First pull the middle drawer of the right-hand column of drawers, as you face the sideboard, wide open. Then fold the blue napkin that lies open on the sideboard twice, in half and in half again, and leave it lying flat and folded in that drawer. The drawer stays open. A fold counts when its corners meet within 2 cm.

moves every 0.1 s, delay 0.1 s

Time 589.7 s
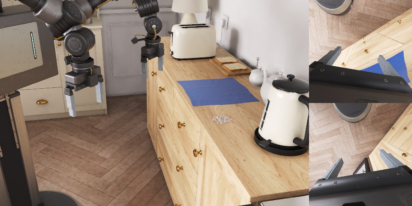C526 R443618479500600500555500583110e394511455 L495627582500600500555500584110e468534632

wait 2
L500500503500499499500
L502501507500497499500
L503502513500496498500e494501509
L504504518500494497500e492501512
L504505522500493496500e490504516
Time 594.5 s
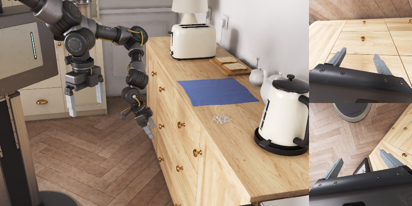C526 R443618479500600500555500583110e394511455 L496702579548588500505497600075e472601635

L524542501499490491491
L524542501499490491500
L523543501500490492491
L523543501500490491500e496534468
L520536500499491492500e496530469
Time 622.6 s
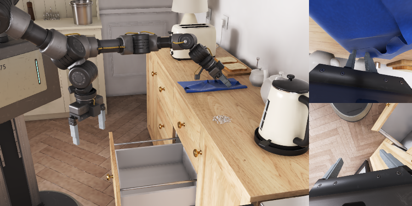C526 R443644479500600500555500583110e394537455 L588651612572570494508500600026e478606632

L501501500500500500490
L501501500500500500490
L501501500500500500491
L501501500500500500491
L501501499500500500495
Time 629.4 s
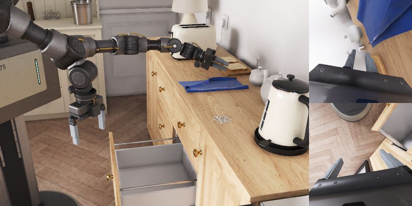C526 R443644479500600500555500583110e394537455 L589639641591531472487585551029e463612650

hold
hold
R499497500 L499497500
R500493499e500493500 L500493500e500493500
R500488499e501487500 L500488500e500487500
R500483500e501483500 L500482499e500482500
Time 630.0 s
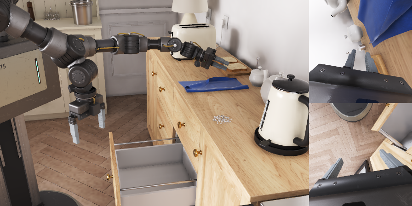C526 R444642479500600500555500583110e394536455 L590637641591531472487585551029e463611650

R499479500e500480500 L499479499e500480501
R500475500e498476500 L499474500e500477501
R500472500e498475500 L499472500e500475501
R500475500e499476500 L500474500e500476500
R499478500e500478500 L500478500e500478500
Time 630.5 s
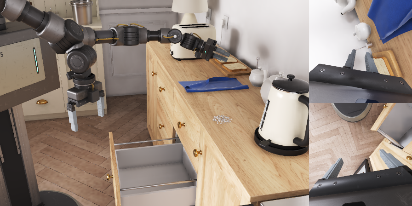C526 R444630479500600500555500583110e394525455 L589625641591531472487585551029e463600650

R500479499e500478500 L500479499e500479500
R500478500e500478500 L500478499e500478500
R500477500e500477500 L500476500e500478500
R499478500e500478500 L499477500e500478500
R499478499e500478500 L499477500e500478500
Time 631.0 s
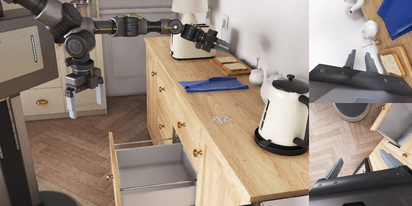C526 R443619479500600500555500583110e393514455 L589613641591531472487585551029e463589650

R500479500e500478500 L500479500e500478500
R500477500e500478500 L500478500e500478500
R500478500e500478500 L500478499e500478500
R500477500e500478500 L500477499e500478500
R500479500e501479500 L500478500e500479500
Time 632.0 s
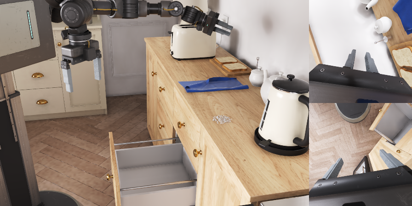C526 R443598479500600500555500583110e393491455 L589593641591531472487585551029e463567650

R499479500e500478500 L500478499e500478500
R500479500e500478500 L500479500e500478500
R500478500e500478500 L500478500e500479500
R500479500e501479499 L500479500e500479500
R499483500e502481499 L500483500e500480499
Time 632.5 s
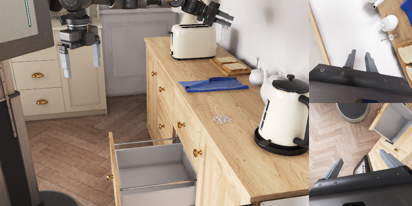C526 R444586479500600500555500583110e393480456 L590580640591531472487585551029e463556650

R499489499e503486500 L499488500e500485500
R500494499e502492500 L499493499e500492500
L500498500
R500499500
hold
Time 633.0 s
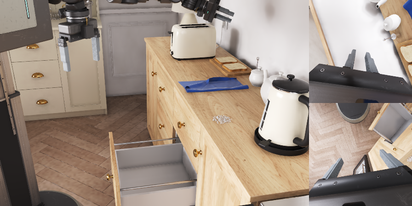C526 R443582479500600500555500583110e395474455 L589577640591531472487585551029e463550650

hold
hold
L487513490506502504500
L475529480513503508500
L467538474516504510500
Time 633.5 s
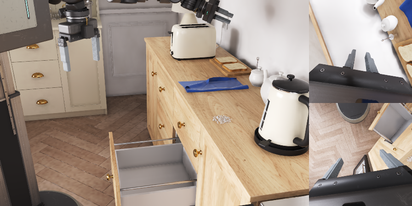C526 R444582479500600500555500583110e394474455 L587580638589536472485581556029e462549651

L467536475516504509500
L467536475516505510500
L468537475516505510500
L469538476516504510500
L469538476516504510500
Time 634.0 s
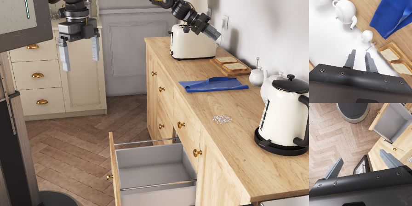C526 R443582479500600500555500583110e394474455 L570599625579557479478559578029e457543657

L469537477515505510500
L470537477516505510500
L471537476516504511500
L472537476516504511500
L472538476516504510500
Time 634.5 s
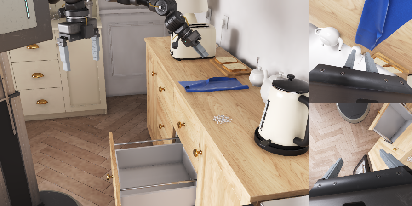C526 R443582479500600500555500583110e394474455 L557616615568573491476534591029e459549654

L473538477516504510500e514525479
L473538476516504510500
L475534478515504509500
L483523485510503506500
L494508495
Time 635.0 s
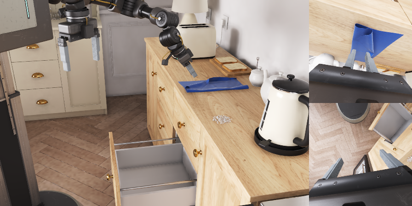C526 R443582479500600500555500583110e394474455 L543636603554584508480504598029e466562644

L498501500
hold
hold
hold
L510511501500497501500
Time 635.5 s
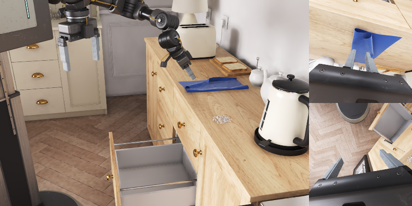C526 R443582479500600500555500583110e394474455 L541638602553584510481500598029e466564642

L518522503500494501500
L518526502500495501500
L514522502500496500500
L508518501
L504514501
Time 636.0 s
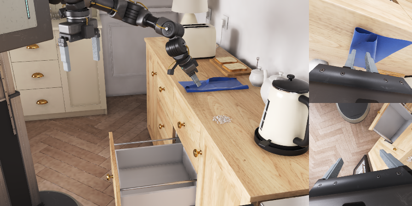C526 R444582479500600500555500583110e394474455 L549648603550585514473500596029e469570635

L501508501
L500503500
L500500500500500500497
L500500499500500500496
hold
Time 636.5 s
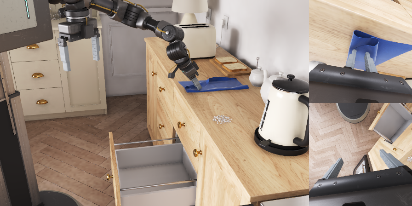C526 R443582479500600500555500583110e394474455 L549651603551585514473500596025e469573634

L500499500500500500503
hold
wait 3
L500500500
L500501500
L500502500
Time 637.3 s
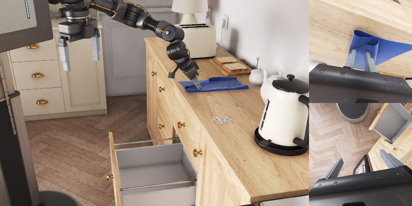C526 R443582479500600500555500583110e394474455 L549651603551585514473500596028e469572634

L501502500
hold
L501501500
hold
L500501500500500500490
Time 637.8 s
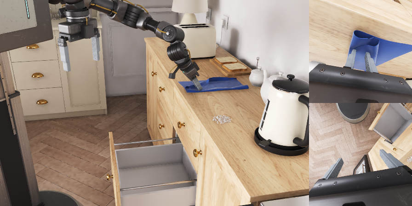C526 R443582479500600500555500583110e394474455 L550652603551585514473500596028e469573633

L500501501500500500490
L501502501500500500490
L501501501
L500501501500500500491
L500501502500500500491
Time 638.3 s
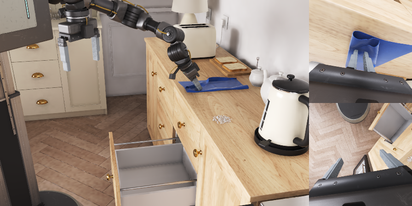C526 R443582479500600500555500583110e394474455 L550652603550585514473500596018e469573633

L500501502500500500495
L500502501
hold
hold
hold
L499497502495499498500
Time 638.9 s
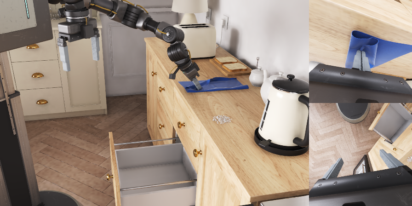C526 R443582479500600500555500583110e394474455 L550652604551585514473500596002e469573633

L498493503489498497500
L497490504486498496500
L496489504485499495500
L496489504485499495500
L496489504485499496500
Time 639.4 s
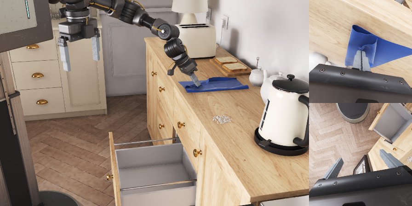C526 R443582479500600500555500584110e394474455 L549649605555583501471517594002e464569642

L497490504486498496500
L497491504487498496500
L498495503491499497500
L499497501
hold
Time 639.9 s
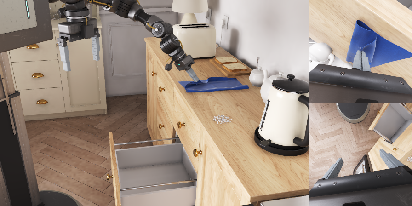C526 R443582479500600500555500583110e394474455 L547645607561578484471540587002e459563651

hold
L500500500
hold
L498499502497500499500
L496497506491499497500
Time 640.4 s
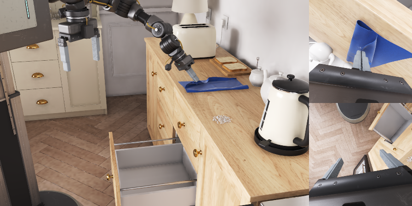C526 R443582479500600500555500583110e394474455 L547645607561577484471541587002e458563651

L494496509486498495500
L493495509483498494500
L493494509483498494500
L493494509484499494500
L493496510484498494500
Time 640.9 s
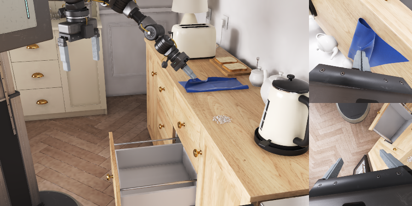C526 R443582479500600500555500583110e394474455 L544642612568566468473563573002e454558657

L492498511484498494500
L491500514485498494500
L489503516485498494500
L488506517486498494500
L488508517489498495500
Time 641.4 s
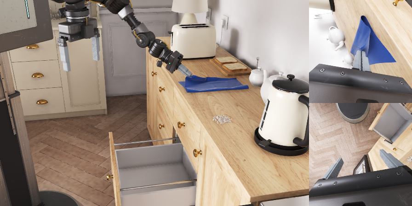C526 R443582479500600500555500583110e394474455 L540642618575548455478583552002e449559660

L490509515492498496500
L491511513
L493509509498499499500
hold
L499501500
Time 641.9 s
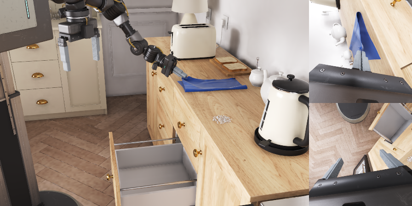C526 R443582479500600500555500583110e394474455 L535646624578540452481588543002e443568660

hold
hold
hold
L500498499500500500510
L501496498500500500519
L501494497e505493500
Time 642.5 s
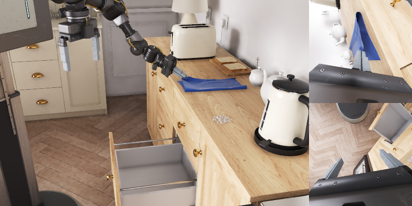C526 R443582479500600500555500583110e394474455 L535647624578540452481588543002e443568660

L500494498500500500515
L495491502
L489489506500500500503
L483485509
L481484510
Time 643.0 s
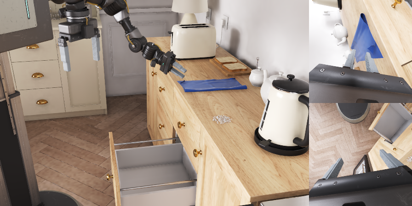C526 R444582479500600500555500583110e394474455 L533642625578540452481588543030e445562661

L487489507
hold
hold
hold
hold
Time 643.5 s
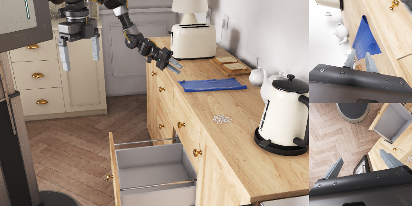C526 R443582479500600500555500583110e394474455 L528639627578540452481588543030e446555663

L501500498506505499497
L504500496512510499500
L506500494515512498500
L506501494515512499495
L505501494515512499500
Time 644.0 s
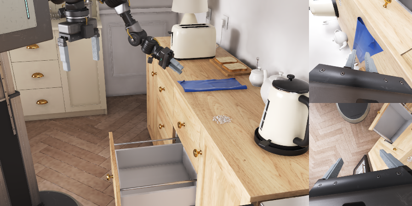C526 R443582479500600500555500583110e394474455 L530639626573546450489581558022e447553662

L506500495515512499497
L505500495514511499500
L506500495514512498497
L505501495515512499500
L505501495515512499497
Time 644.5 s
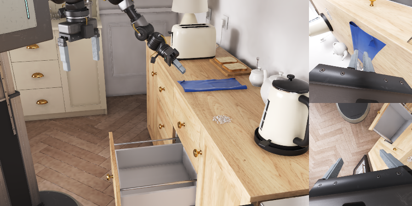C526 R443582479500600500555500583110e394474455 L533639623563558449506563578016e450549661

L506500495515511499500
L506500495515511498497
L506500496515512498500
L505501496515512499500
L506502496515512499500
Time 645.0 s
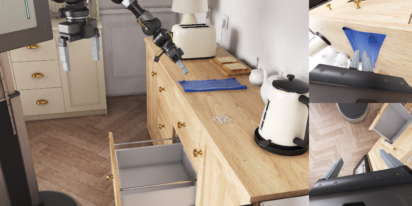C526 R443582479500600500555500583110e394474455 L536640621555569453524540588010e452547660

L505504495515511499500
L505507495515511499500
L505508495515512499491
L505509495514512499500
L505509495514511499500
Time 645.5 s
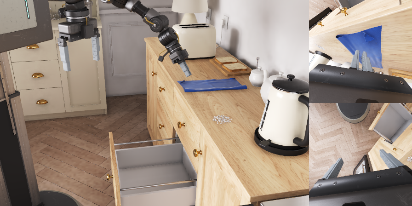C526 R443582479500600500555500583110e394474455 L539643619548579462543516589010e454552658

L504511496513510499500
L503512497511509499500
L500514499507505499500
L497515502
L493512505
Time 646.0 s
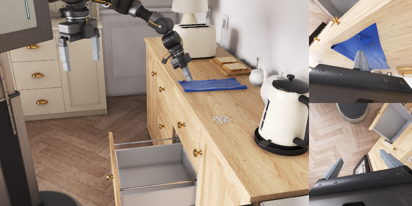C526 R443582479500600500555500583110e394474455 L540649618544585470556500583000e457559653

L491506507
L489502508
L488500508
L487499509
L487499510
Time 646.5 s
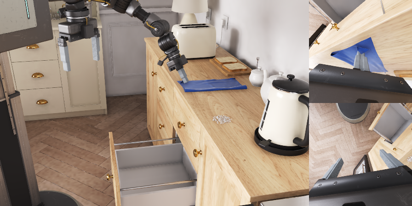C526 R443582479500600500555500583110e394474455 L535652621544585471556500583000e455558655

L487500510
L487500510
L487499510
L486499509
L487496509
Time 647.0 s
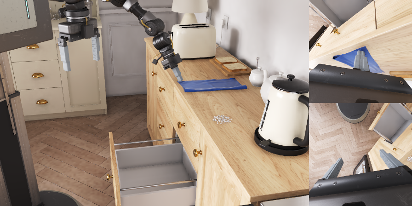C526 R443582479500600500555500583110e394474455 L529652626544585471556500583000e453551659

L488492507500501500510
L493485502501506501500
L498481496502511503518
L504477491503515504500
L506478489503516504500
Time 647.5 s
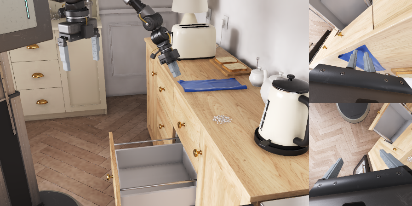C526 R443582479500600500555500583110e394474455 L525645627539586468564500577020e453542660

L504484492502511503500
hold
hold
hold
L501501499503507499500
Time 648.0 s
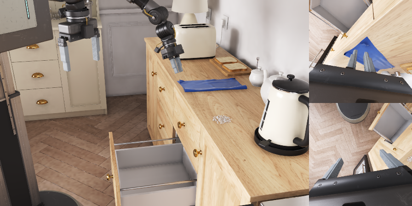C526 R443582479500600500555500583110e394474455 L526640625532588466573500568020e454541659

L503501498506514500500
L503502498507517500500
L503502498507518500503
L502502498507518500500
L502501497507518500500
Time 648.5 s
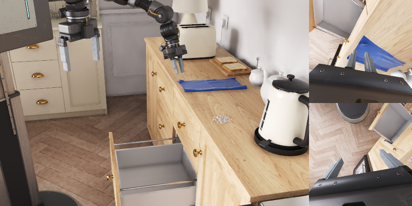C526 R443582479500600500555500583110e394474455 L528641624524591467588494548023e455549657

L502501497507517501500
L503501497507517501500
L503502498507518500500
L502502498507518500500
L502501498507517500500
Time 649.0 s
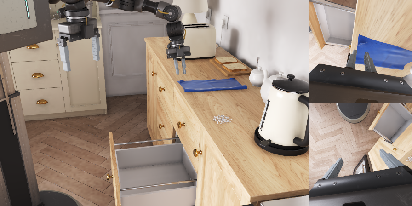C526 R443582479500600500555500583110e394474455 L529642623514595472598491518023e461557650

L503501499507517500503
L503501499507518500500
L503501498507518500500
L503501498507517500500
L503502499507517500500
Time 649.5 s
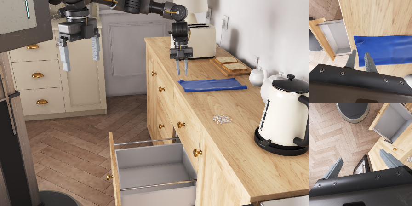C526 R443582479500600500555500583110e394474455 L530643623507598480599491489026e468559642

L503501499507517500500
L503501499507518500500
L503503500507518500500
L502506500507517500500
L500510501507517500500
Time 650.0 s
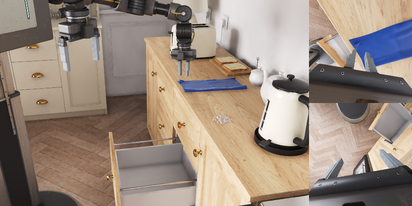C526 R443582479500600500555500583110e394474455 L532644622502600491589495455026e473559635

L499512502507516500500
L498514503505512500500
L497514503503508500500
L496514503502504500500
L497512502
